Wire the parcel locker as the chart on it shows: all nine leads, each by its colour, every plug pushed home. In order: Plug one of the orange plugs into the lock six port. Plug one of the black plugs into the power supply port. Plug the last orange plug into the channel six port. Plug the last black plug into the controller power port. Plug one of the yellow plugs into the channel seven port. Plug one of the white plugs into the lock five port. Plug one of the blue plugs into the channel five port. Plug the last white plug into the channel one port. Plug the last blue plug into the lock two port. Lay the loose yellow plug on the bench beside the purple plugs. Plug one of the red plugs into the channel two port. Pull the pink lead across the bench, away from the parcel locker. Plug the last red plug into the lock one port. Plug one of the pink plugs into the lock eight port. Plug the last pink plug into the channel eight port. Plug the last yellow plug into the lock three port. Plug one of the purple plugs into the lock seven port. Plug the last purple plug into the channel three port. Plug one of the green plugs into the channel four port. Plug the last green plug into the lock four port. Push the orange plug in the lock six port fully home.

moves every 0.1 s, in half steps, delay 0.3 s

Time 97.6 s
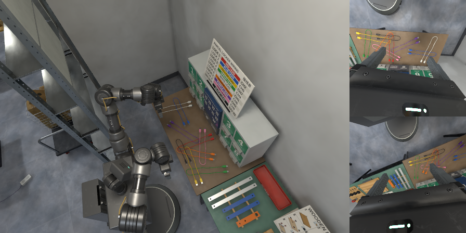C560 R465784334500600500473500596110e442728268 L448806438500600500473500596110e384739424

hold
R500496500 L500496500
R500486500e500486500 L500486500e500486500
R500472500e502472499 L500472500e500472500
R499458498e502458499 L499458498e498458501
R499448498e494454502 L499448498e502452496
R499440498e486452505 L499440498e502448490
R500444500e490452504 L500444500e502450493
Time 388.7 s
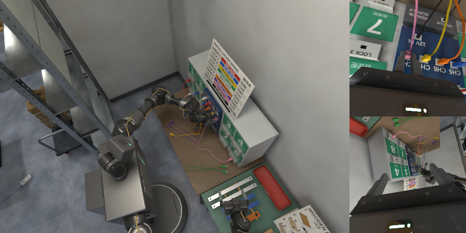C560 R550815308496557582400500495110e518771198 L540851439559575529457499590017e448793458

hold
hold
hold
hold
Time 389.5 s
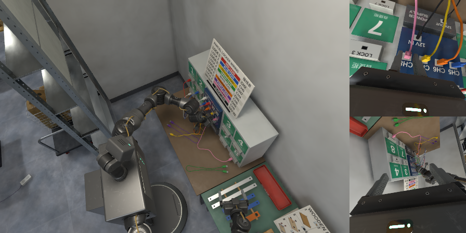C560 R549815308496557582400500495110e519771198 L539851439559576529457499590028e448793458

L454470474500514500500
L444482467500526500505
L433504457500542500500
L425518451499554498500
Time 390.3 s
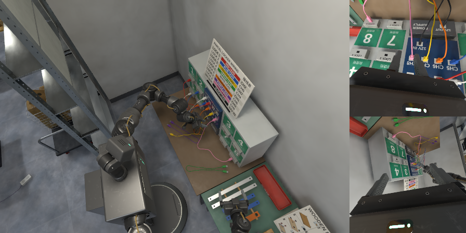C560 R549815308496557582400500495110e518771198 L521847428565575510486499599033e433791464

L454540484504564507500
L454542487504564507500
L451544490505562509500
L450542488505562509500
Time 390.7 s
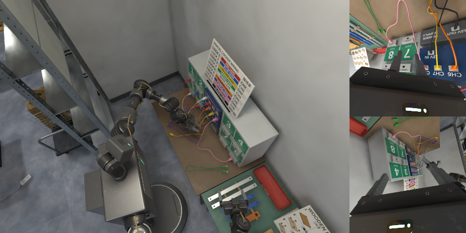C560 R549815308496557582400500495110e518771198 L510853422561577485527497596030e418788468

L450542488505562509500
L450540488505562509500
L451540490505562509500
L449540494505562509500
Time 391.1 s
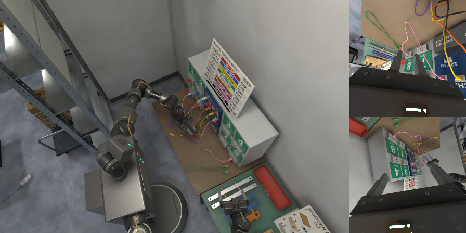C560 R549815308496557582400500495110e518771198 L501861420546581465565497576030e415787469

L452538500505562506500
L456534504504562502500
L458534507503562500500
L460534509504562499500e545502490
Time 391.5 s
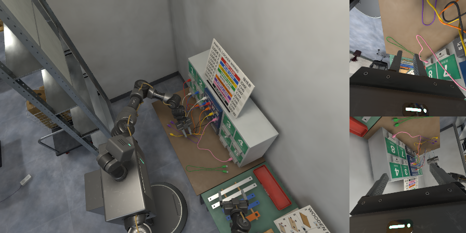C560 R549815308496557582400500495110e518771198 L491869418524585452590499544030e418788468

L460536511506564500500
L459534514506564500500
L459532514503562500500
L459532514504562499500
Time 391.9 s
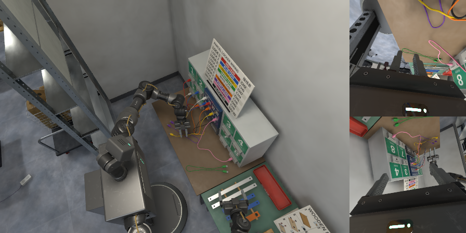C560 R549815308496557582400500495110e518771198 L483876419503586449600498503030e425790467

L460532511504562499500
L460534511504562499500e549502483
L461532513503562500500e555492484
L464534516504564502500e559486480
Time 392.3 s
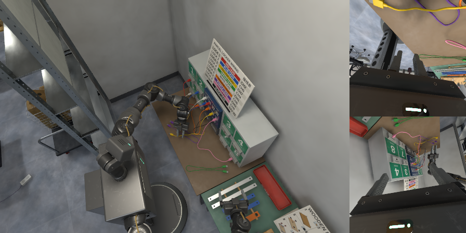C560 R549815308496557582400500495110e518771198 L476881422485587453594498467030e434791464

L470532518503564503500
L473532521501562507500e569496466
L474530525499560511500
L477528528501560513500
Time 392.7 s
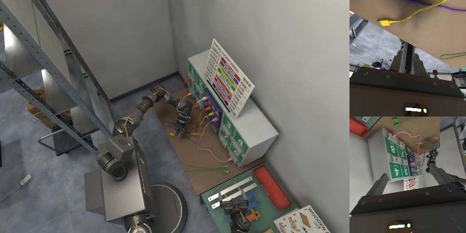C560 R549815308496557582400500495110e519771198 L468889425466588466569499428030e444790461

L480526528499560514500
L483526529499562514500
L484526527499560514500
L484526527499560514500
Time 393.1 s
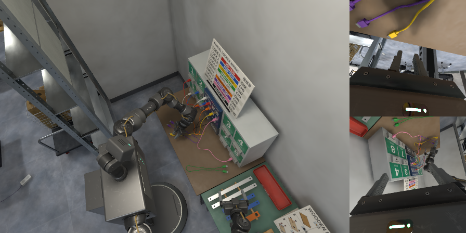C560 R549815308496557582400500495110e518771198 L463895430449585483535502406030e456791454

L486524526499554511500
L489522523499548511500
L490520519499540508500
L492516515499534508500e520512469
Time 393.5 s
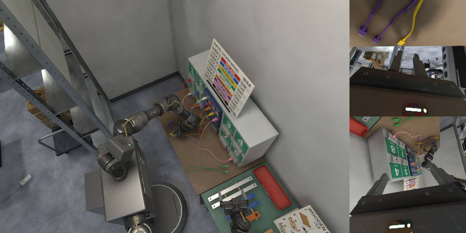C560 R549815308496557582400500495110e519771198 L460900435439579505495502400030e467796443

L492512512500528506500
L495508510500522506500
L497506505500516503500
L498504504
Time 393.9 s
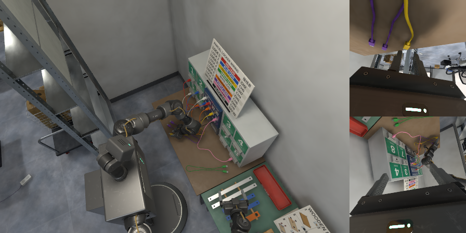C560 R549815308496557582400500495110e519771198 L458903439438576519471501404030e471799437

L500502503500504500500
L498502501
hold
hold
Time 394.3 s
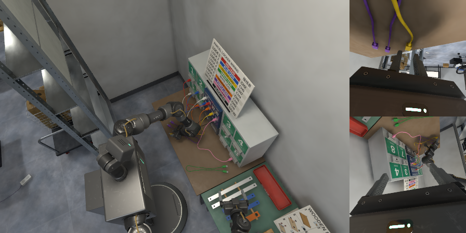C560 R549815308496557582400500495110e518771198 L458904440439574526460500408030e473800434

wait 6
L498504501
L496508501
L494518502
L494522502
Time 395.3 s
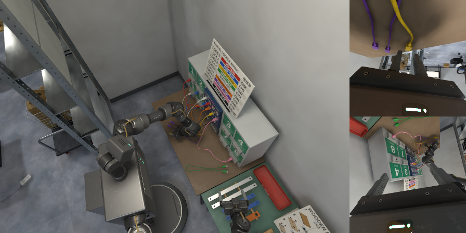C560 R549815308496557582400500495110e518771198 L458905440439574526460499408030e473801434

L494524502500502500500
L496520501
L498514501
L497508500
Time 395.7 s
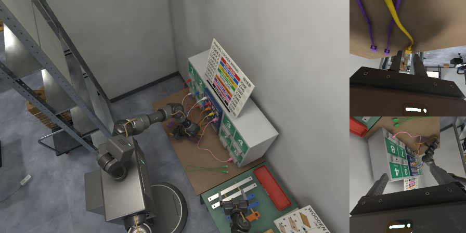C560 R549815308496557582400500495110e518771198 L457908441439574526460499408030e472803433

L497504500
hold
hold
hold
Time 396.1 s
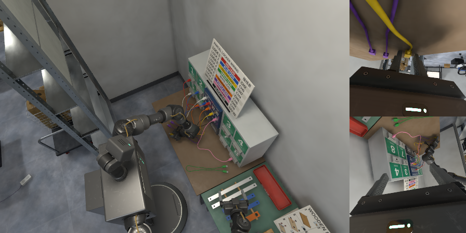C560 R549815308496557582400500495110e518771198 L456910441439574527459499409030e472805431

hold
hold
hold
hold
L500500500500500500470
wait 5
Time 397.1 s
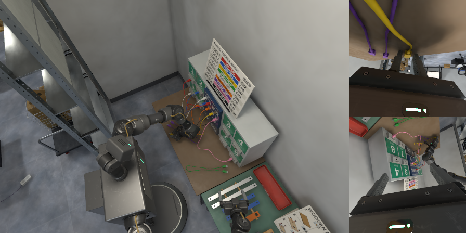C560 R549815308496557582400500495110e518771198 L456911441439574527459499409022e472805431

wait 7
L500492500
L503482500
L503468500502496499500
L503460495500490497500
L505458488500478494500
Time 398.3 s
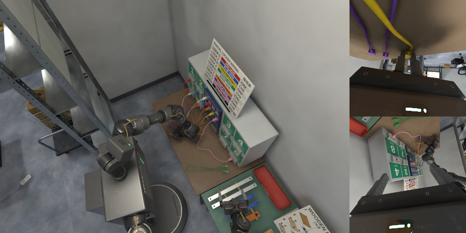C560 R549815308496557582400500495110e518771198 L456910441439574527459499409015e472805431

L507464483500464494500
L511470477501452492500
L513474473501444489500
L516476470501440486500
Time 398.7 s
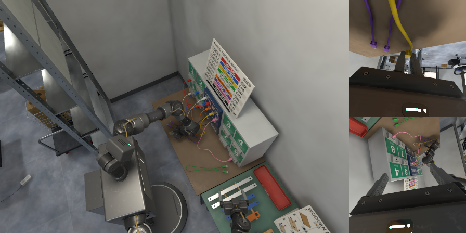C560 R549815308496557582400500495110e518771198 L457904440439575525463500407015e471799437

L516478470501440486500
L519478470501440486500
L520476469499440487500
L523476469499440487500
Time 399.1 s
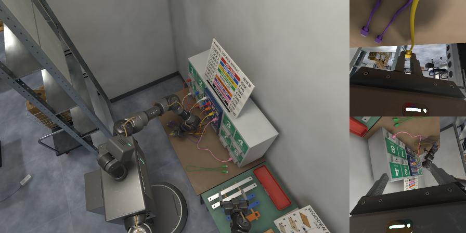C560 R549815308496557582400500495110e518771198 L459898435440580503499503400015e466795444

L523476469499438487500
L526478469501438489500
L529476467499438493500
L535476464497440497500e463492522
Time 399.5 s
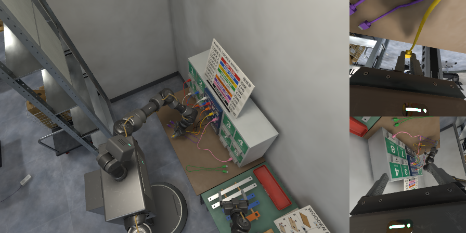C560 R549815308496557582400500495110e518771198 L463894429451585481539502408015e457791453

L538476461497440500500
L541476462497438500500
L541478462497438500500
L541476464496438501500
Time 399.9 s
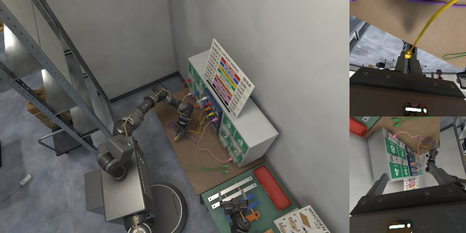C560 R549815308496557582400500495110e518771198 L469889422467587464572499431015e447789460

L542474466496438501500
L543474465497438500500
L543476465497438500500
L545478463497438500500
